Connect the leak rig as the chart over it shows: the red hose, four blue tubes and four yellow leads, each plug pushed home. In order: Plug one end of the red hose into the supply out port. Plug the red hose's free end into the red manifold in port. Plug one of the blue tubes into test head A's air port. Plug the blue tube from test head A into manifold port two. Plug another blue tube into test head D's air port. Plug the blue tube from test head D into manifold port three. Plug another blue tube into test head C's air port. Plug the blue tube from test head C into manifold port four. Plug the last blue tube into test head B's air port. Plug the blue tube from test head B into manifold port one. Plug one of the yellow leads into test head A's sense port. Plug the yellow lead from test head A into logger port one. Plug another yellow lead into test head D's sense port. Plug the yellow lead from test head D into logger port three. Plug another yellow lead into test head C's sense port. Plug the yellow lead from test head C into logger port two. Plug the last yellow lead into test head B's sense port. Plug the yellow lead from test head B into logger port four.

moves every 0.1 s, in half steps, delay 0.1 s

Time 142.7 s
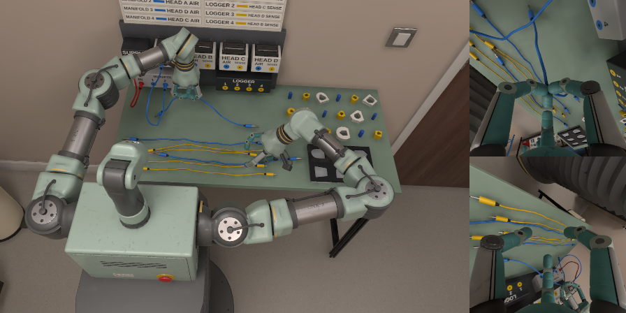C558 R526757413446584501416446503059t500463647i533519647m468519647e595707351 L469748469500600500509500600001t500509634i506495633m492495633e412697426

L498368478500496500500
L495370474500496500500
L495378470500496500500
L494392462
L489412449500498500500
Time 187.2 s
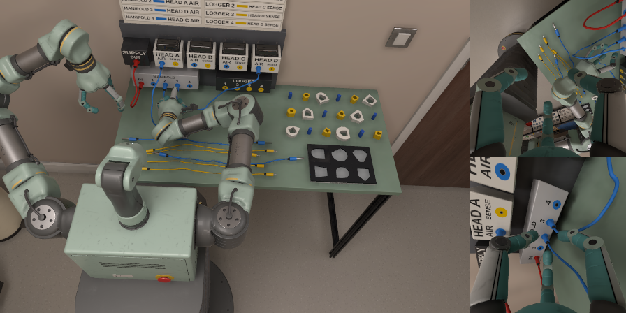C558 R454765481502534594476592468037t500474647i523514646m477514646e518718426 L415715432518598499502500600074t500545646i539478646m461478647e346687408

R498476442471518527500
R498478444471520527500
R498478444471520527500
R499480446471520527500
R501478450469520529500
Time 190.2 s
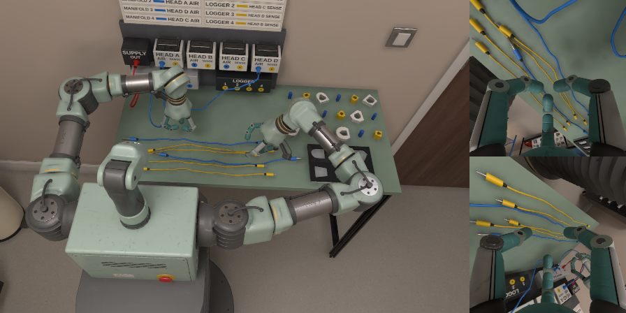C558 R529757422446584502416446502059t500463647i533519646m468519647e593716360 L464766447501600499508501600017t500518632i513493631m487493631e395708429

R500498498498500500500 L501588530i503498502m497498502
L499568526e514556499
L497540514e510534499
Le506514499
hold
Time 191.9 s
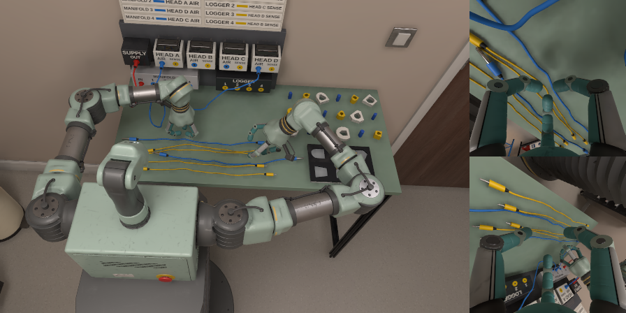C558 R529757422446584501416446503059t500463647i533519646m468519647e594716359 L465782453501600500508500600019t500517633i515491633m485491633e398720429

L497548492500496500500
L497540494
L498530496
L498518496
L498508496
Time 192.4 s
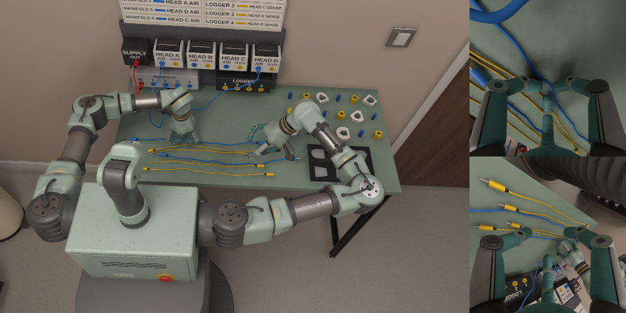C558 R529757422446584501416446503059t500463647i533519646m468519647e594716359 L464791452500600500505500600019t500517633i515491633m485491633e398727429

hold
Lt500495500i496503500m504503500
hold
Lt500495500i496502500
Lt500496500i496502500m504502500
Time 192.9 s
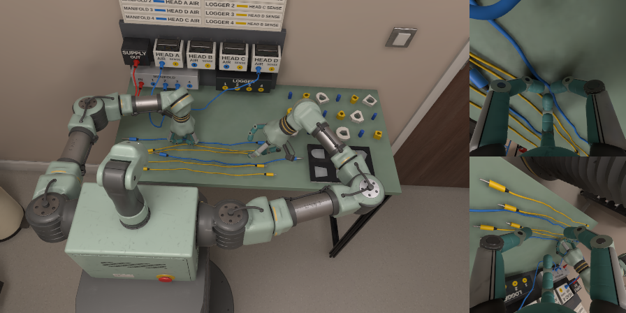C558 R529757421446584501416446503059t500463647i533519646m468519647e594716359 L465793451500600500505500600011t500513632i512493632m488493632e398728428

Lt500496500i496502500m504502500
Lt500496500i496502500
Lt500495500i496503500m501500500
Lt500495500i495503500
Lt500500499
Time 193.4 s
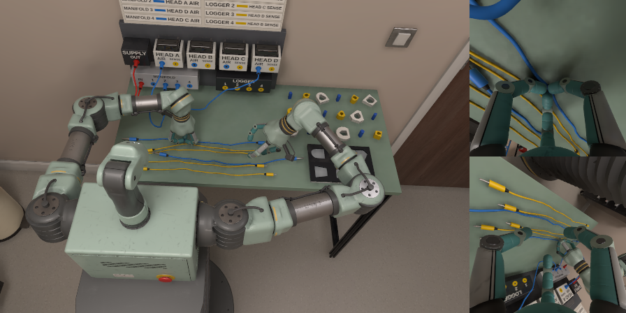C558 R529757421446584501416446503059t500463647i533519646m468519647e594716359 L465793452501600500505500600006t500510633i509494633m489493633e398728428

Lt500497498i497503498m504503498
Lt500495496i494504495m507505496
L498494496
L497472492
L497442488500498500500
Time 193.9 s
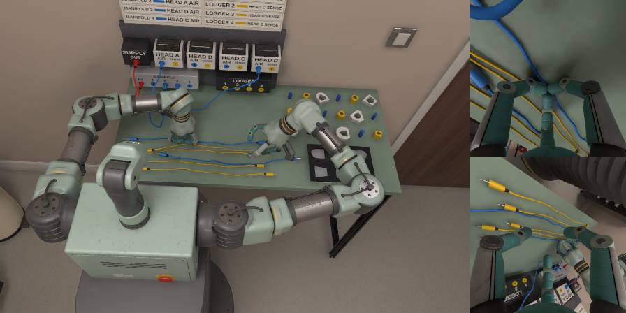C558 R529757422446584501416446503059t500463647i533519646m468519647e594716359 L464792451500600499505501600004t500509633i508495633m491494633e398728428

L497412486
L498394484
L496380484
L497372486e502422500
L497366488e504416496
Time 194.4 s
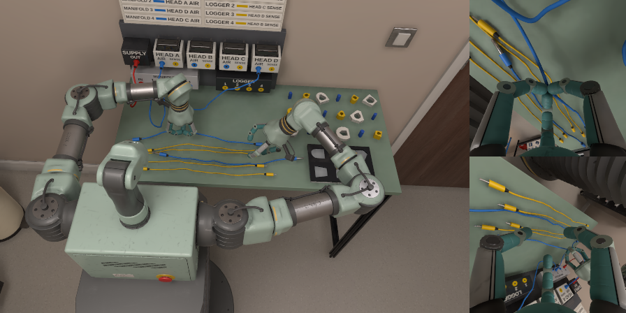C558 R529757421446584501416446503059t500463647i533519646m468519647e594716359 L464772449500600500504500600003t500509633i507495633m491494633e396716429

L499366490e511414493
L499368490e513412489
L499368488e515412484
L497368486500498500500
L497368486
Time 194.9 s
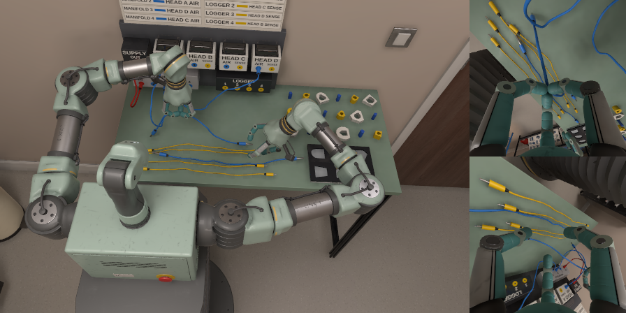C558 R529757422446584501416446503059t500463647i533519646m468519647e594716359 L464747447500600500504500600003t500509633i507495633m491494633e397697427

L495370488
L497374486
L496382478
L495396468
L491416455
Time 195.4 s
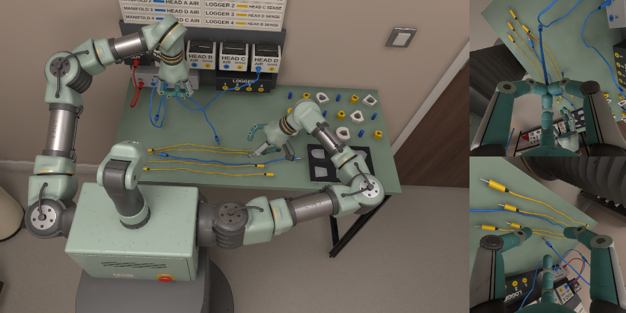C558 R529757422446584501416446503059t500463647i533519646m468519647e594716359 L464717444500600500503500600002t500509633i507495633m492494633e399677421

L488440441
L483462429500498500500
L480482426e476498500
L481498432
L485510447
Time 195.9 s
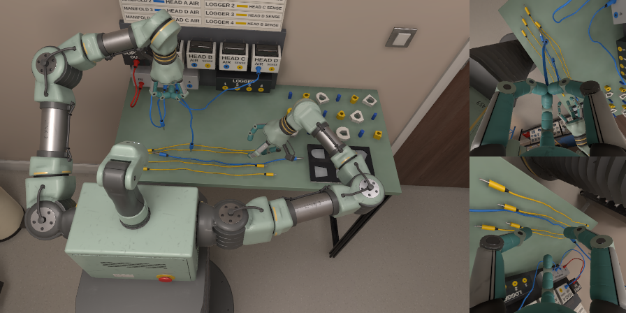C558 R529757421446584501416446503059t500463647i533519646m468519647e594716359 L461707431500600500503500600002t500509633i507495633m492494633e396669417

L490524465
L494532479
L499538490
R492504499500500504500 L503536494
R472520499499500514500 L512530495
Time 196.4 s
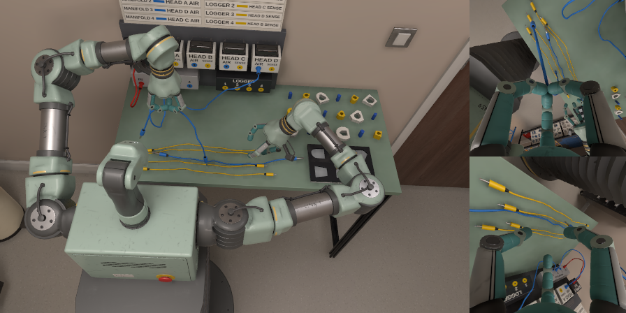C558 R529757422446584501416446503059t500463647i533519646m468519647e594716359 L460713425500600500503500600002t500509633i507495633m492494633e393673419

R454538501500500524500 L522520496
R440550502501500530500 L534512497
R438552504501500532500 L542508496
R436552504501500532500 L544504496
R446544503503500528500 L538502496
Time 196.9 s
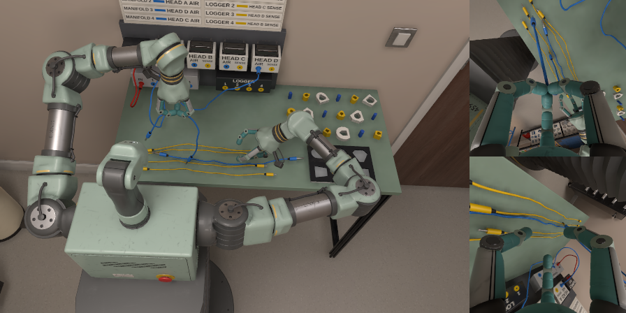C558 R520765422432574500426433503059t500463647i533519646m468519647e593721360 L466717425500600500502500600002t500509633i507495633m492494633e398677421

R464528502502502518500 L524500498
hold
hold
hold
hold
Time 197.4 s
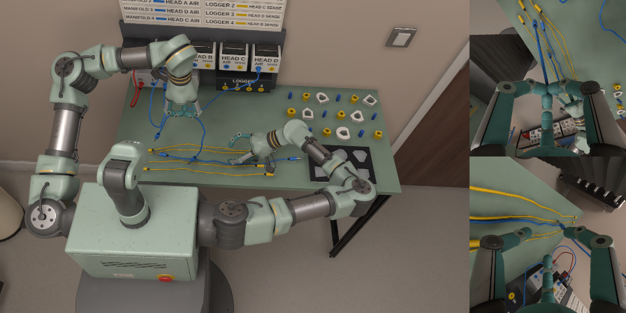C558 R513771423424564501436424503059t500463647i533519646m468519647e593725361 L471718425500600500502500600002t500509633i507495633m492494633e403677421

hold
hold
hold
R500498496
hold
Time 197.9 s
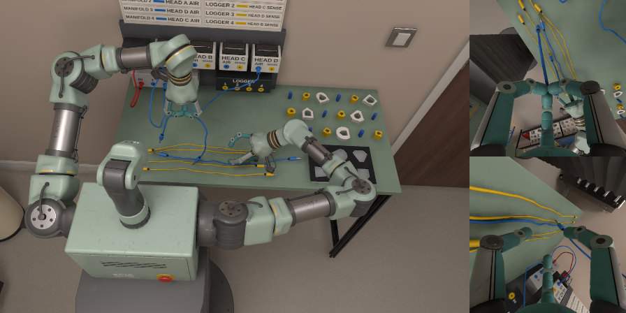C558 R513771423424564501436424503059t500463647i533519646m468519647e593725361 L471718425500600500503500600002t500509633i507495633m492494633e403677421

hold
R498496498
hold
hold
hold
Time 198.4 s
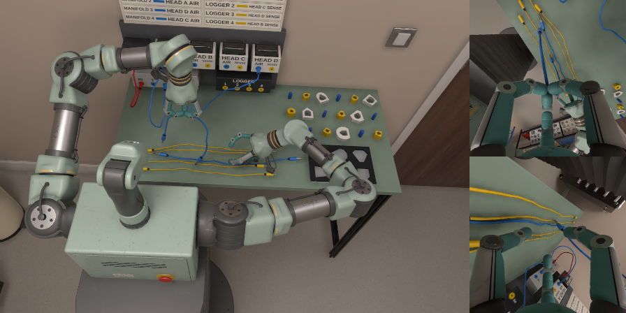C558 R513771423424564501436424503059t500463647i533519646m468519647e593725361 L471718425500600500503500600002t500509633i507495633m492494633e403677421

hold
hold
hold
hold
hold
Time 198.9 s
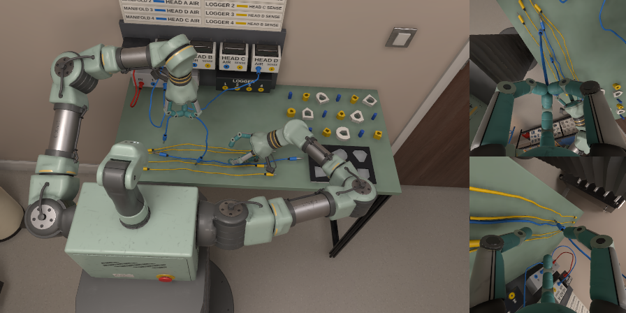C558 R513771423424564501436424503059t500463647i533519646m468519647e593725361 L471718425500600500503500600002t500509633i507495633m492494633e403677421

hold
hold
R460508500501498494500t500503500i498499500m502499500
R422520502501498490500t500505500i496498500m504498500
R394528503503500486500t500505500
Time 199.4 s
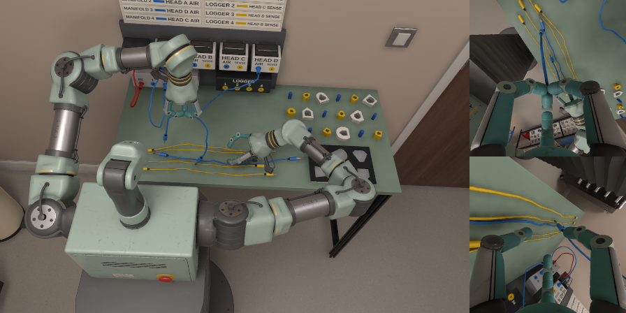C558 R510772423425566501434425503057t500464647i532518646m468518647e592725362 L471718424500600500503500600002t500509633i507495633m492494633e403677421

R394526503503500488500t500505500i496498500m504498500
R402522502503502490500t500504500i496498500m504497500
R412518501501500492500m504498500
R422514500t500502499m503498499
R432510499t500507498i492496498m508495497e467512554
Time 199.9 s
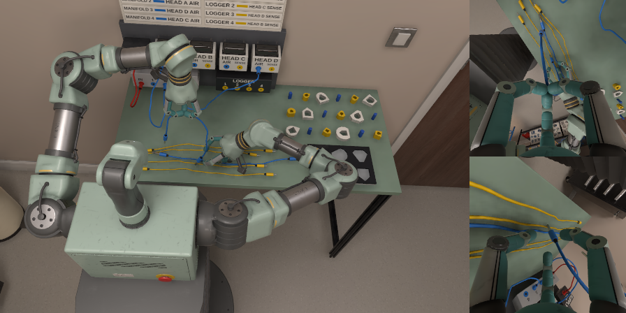C558 R489778424430572502428430502043t500471647i526515646m474515646e585731377 L471718425500600500503500600002t500509633i507495633m492494633e403677421

R454506499t500501500i499499500m502499500
Rt500504499i495497498m505497498
Rt500496501i502501501m496502501
Rt500502501i499499501m501500501
Rt500502501i499499502m501500502
Rt500504500i497498501
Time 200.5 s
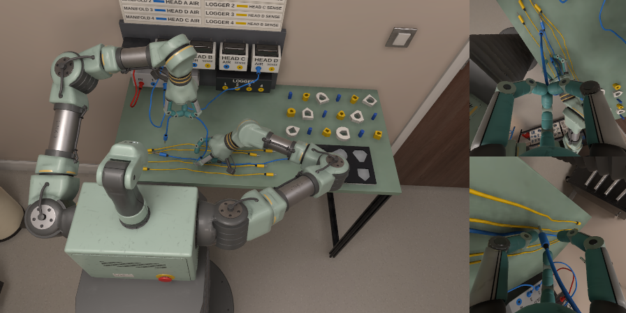C558 R481780424431572502428431502037t500473646i523513646m477513646e581732384 L471718425500600500503500600002t500509633i507495633m492494633e404677421

Rt500505500i496498500m503498500
Rt500505500i495497500m504497500
Rt500504500i495497500m504497500
Rt500505500i495498500m504498500
Rt500505500i495497500m504498500
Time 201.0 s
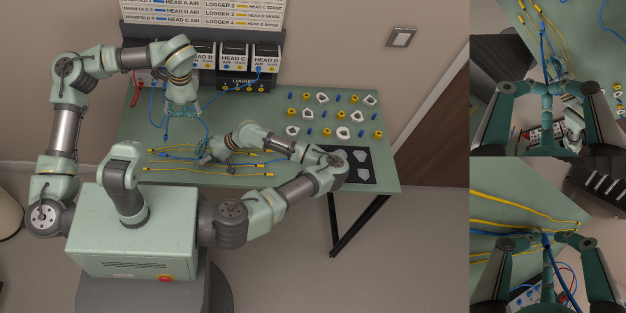C558 R481780424431572502428431502024t500481646i517510647m482510647e581732384 L471718425500600500503500600002t500509633i507495633m492494633e403677421

Rt500505500i495497500m504498500
Rt500505500i495497500m504497500
Rt500505500i495497500m505497500
Rt500501499i498499499m501499499
Rt500506497i491495495m508495495
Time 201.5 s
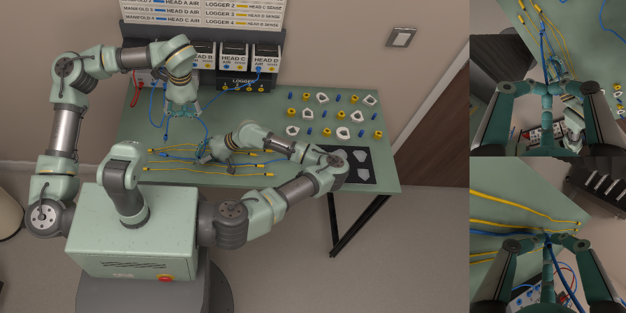C558 R481780424431572502428431502012t500487647i512507648m487508647e581732384 L471718425500600500503500600002t500509633i507495633m492494633e404677421

Rt500511493i485491489m515491490
Rt500515492i481489487m519490488
Ri482490488
hold
hold
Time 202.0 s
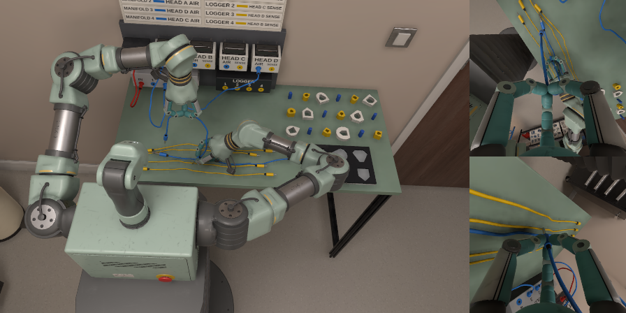C558 R481780424431572502428431502008t500488646i510505646m488507646e581732384 L471718425500600500503500600002t500509633i507495633m492494633e404677421

R502480504511496489500 L476500502499492490500
R507462511522490478500 L456504506500486478500
R510448517529484471500 L441508512499480470500
R510446519531482469500 L439508514497480468500
R512446519531482467500 L445510516495480468500e413578517
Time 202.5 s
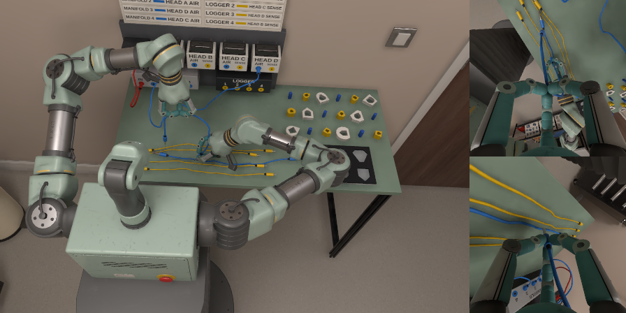C558 R483775426438578506422438492008t500489646i510505646m488507646e580728387 L466719426510599500496500600002t500509633i507495633m492494633e394682423

R516446519533484467500 L451510515495480468500
R518446516533484469500 L453510515493480469500
R516446519531484469500 L455510513493482471500
R514448521531482469500 L461510512491482475500
R513448525531484467500 L471510513492482481500
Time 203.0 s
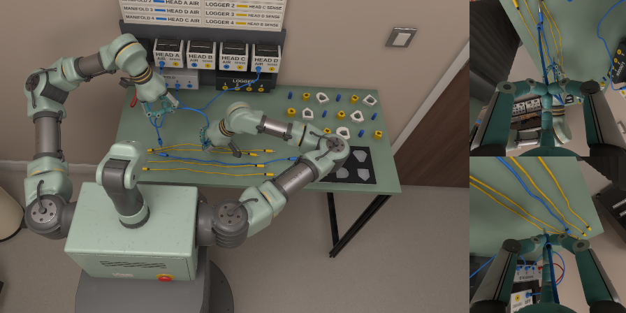C558 R487764431456588519412463469008t500489646i510505646m488507646e577717392 L456721430534594499482508598002t500509633i507495633m492494633e375699425

R513450527531484467500 L487510513491482487500
R511450531531484467500 L499510514491482495500
R511450533531482469500 L507510513492482499500
R510450535531482469500 L511508513492482501500
R510450535533484469500 L511508513492482501500
